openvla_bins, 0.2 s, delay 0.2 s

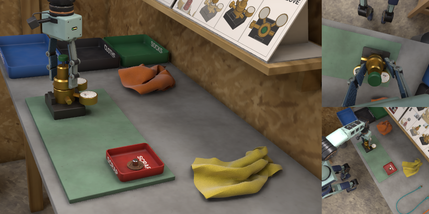R -275 -85 1242, -8 89 45, -80 -32 51, 67. Camera 609, 7 -89 -44

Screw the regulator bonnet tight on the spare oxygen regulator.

127 128 128 135 52 90 123
